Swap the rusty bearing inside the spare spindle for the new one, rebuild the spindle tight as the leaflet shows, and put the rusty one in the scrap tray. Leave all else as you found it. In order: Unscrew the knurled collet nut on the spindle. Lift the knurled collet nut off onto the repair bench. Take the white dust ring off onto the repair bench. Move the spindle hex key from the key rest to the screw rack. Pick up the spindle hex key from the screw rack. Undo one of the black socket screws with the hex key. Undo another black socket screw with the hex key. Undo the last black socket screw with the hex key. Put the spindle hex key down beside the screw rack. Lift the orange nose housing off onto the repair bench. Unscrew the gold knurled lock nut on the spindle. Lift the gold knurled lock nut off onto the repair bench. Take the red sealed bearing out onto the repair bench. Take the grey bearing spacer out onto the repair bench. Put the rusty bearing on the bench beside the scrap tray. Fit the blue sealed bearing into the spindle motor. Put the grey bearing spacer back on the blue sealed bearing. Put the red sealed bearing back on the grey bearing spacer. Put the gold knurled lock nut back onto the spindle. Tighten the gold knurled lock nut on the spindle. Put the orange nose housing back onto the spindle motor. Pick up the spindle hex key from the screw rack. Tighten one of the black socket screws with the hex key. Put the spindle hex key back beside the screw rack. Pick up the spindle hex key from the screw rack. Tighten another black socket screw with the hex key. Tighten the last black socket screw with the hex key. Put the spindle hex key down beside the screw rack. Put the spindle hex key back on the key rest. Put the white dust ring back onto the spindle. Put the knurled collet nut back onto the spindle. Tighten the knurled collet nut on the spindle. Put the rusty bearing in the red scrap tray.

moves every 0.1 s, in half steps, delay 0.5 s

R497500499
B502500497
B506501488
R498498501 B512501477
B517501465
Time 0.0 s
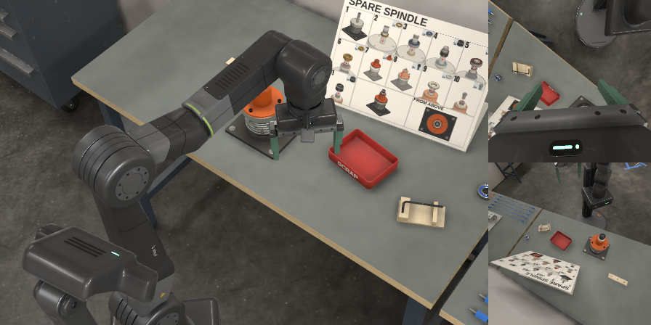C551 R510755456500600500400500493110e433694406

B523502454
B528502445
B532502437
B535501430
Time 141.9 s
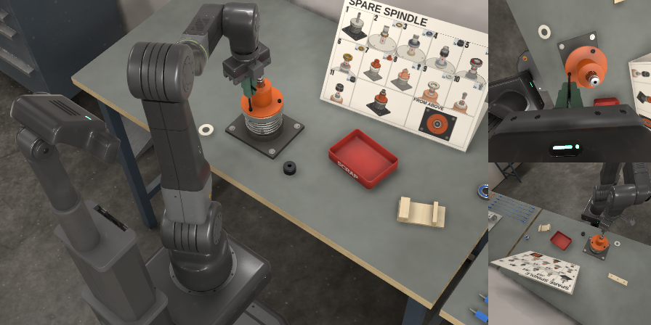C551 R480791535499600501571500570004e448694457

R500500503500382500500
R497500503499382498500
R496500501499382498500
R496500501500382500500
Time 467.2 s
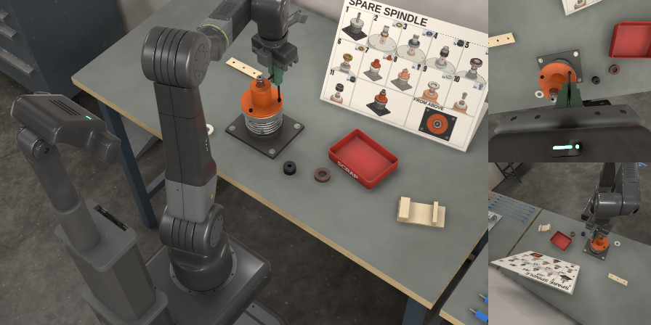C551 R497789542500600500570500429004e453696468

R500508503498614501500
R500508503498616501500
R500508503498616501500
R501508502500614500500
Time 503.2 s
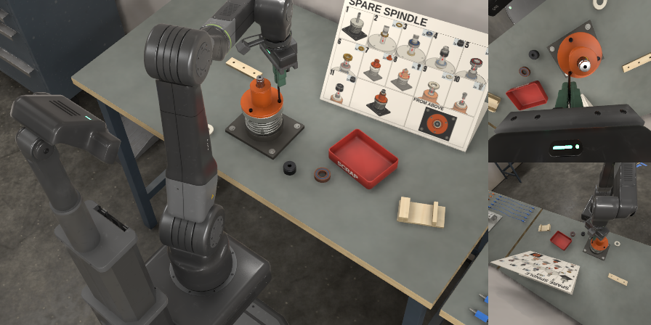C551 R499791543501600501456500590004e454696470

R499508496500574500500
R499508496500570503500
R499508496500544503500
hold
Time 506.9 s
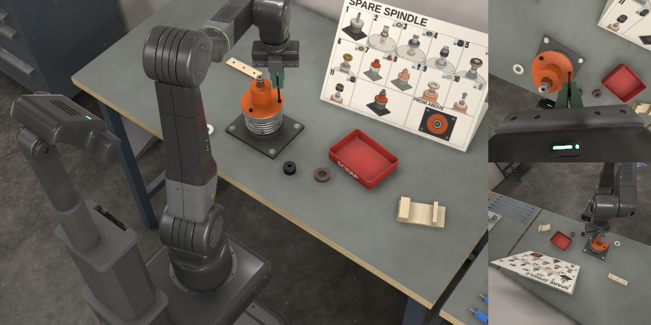C551 R498792541500600500599500490005e454696468

R502496499500460500500
R503500500498428501500
R503500500500398500500
R504500502500384500500
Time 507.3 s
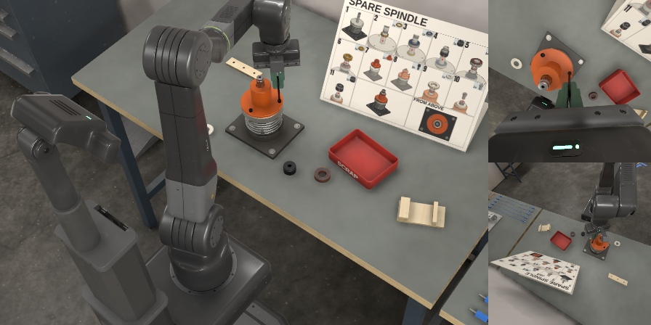C551 R498791541500600500600500502005e454696468

R504498502500390500500
R503498500500430500500
R500498500500474500500
hold
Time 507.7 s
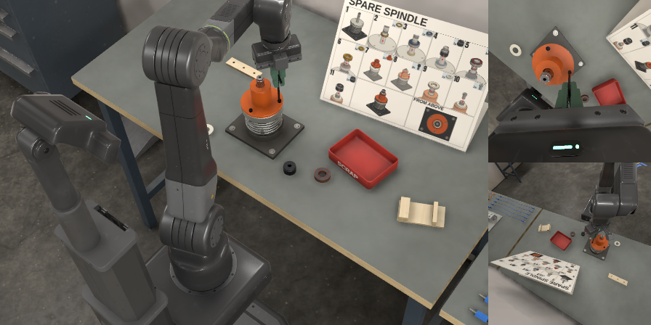C551 R498790541500600500595500533004e454696468

R499500498
hold
R500506497
R500512500501502502500
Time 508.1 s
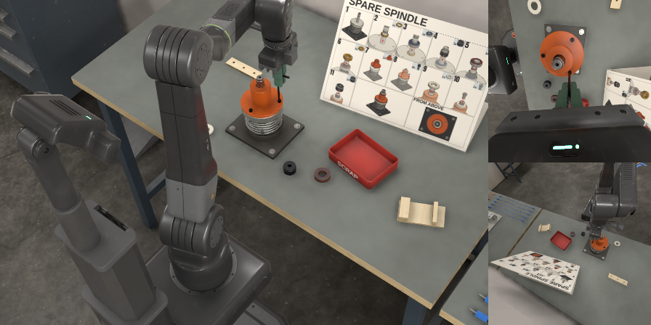C551 R499790542500600500549500587004e454696469

R500510500501508502500
R500508500500520500500
R499508498500536500500
R499508498500550500500
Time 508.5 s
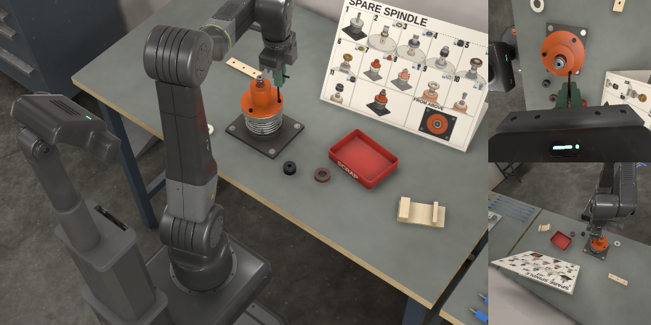C551 R499790542500600500548500588004e454696469

R497508497502556499500
R497508497500554500500
R497506497500534500500
hold
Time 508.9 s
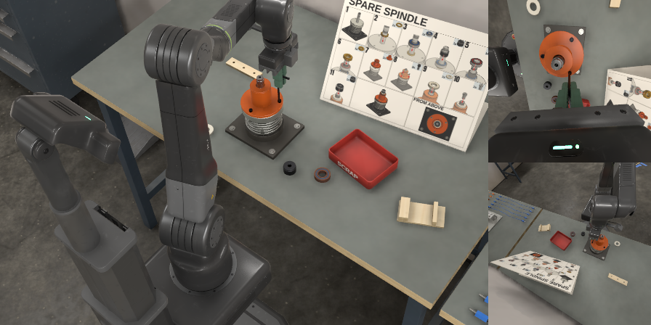C551 R499791541500600500556500583004e454696469

hold
R500506500498472501500
R501506502498442501500
R501506502500432500500
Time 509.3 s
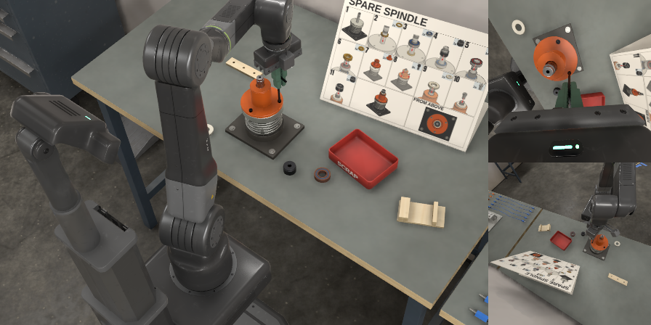C551 R499791541500600501581499559004e454696469

R500506500500436500500
R500506500500444500500
R500506500498450501500
R500502500498456501500
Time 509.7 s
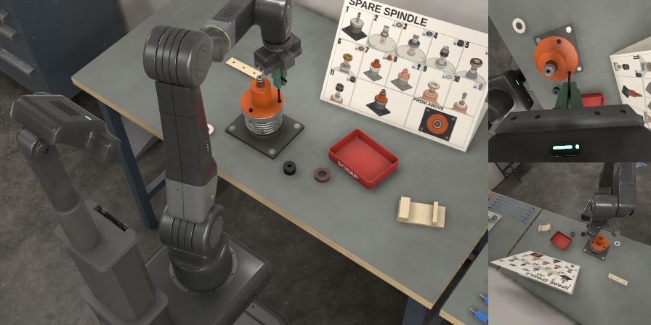C551 R499791541500600500575500566004e454696469

R499502498500466500500
R497502497500500500500
R497502497498534501500
R496502495498556501500
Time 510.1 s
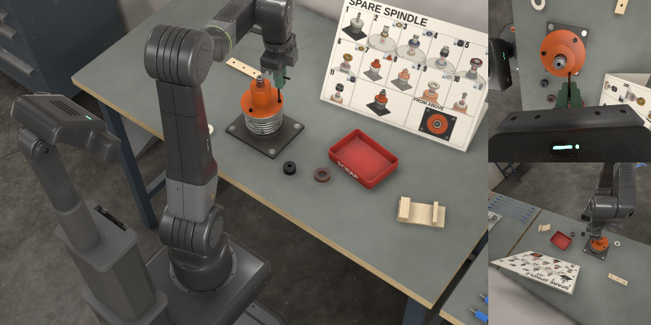C551 R499792542500600500540499592004e454696469

R496502495500562500500
R496502495500562500500
R497502497500560500500
R497502497501542502500
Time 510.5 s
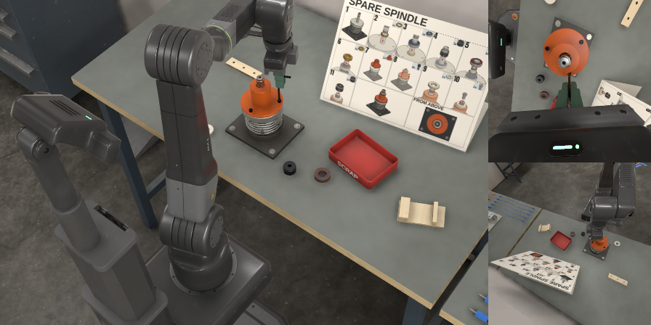C551 R499792542500600500530499595005e454696469

hold
hold
R497502497502524499500
R497502497502538499500
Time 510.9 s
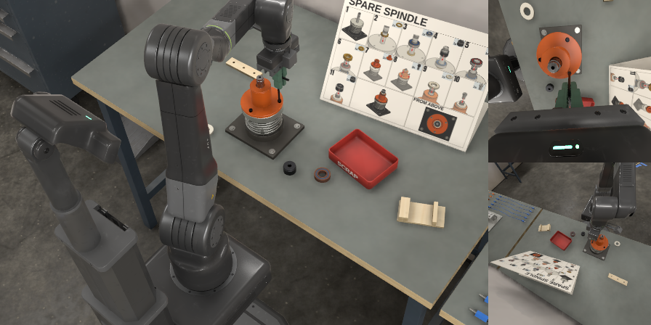C551 R499792542500600500566500575005e454696469

R497502497500530500500
hold
hold
R500502500503470500500
